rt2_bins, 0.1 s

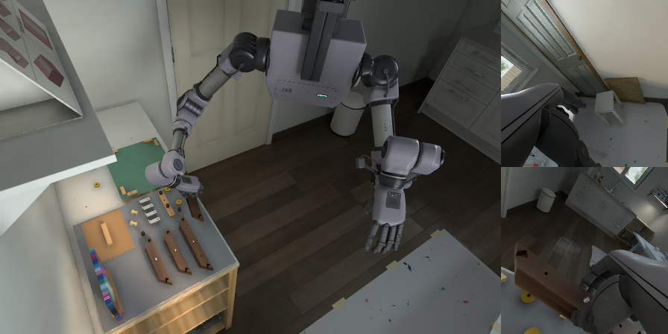R 258 -380 91, -2 3 -100, -51 86 3, 26, tips 15 26 124, 22 67 125, 5 67 125, -12 43 56, -28 40 51. L 520 208 436, 0 0 -100, -100 0 0, 96, tips 15 12 123, 26 -105 124, 5 -106 125, -16 -106 122, -40 -102 103. Base. Camera 1020 -95 1142, -68 -5 -73, -15 99 8

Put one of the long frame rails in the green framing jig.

0 128 128 128 128 128 128 226 128 128 128 128 128 128 128 128 128 128 128 128 128 128 128 128 128 128 128 128 128 0 128 128 128 128 128 128 128 128 128 128 128 128 128 128 128 110 115 117
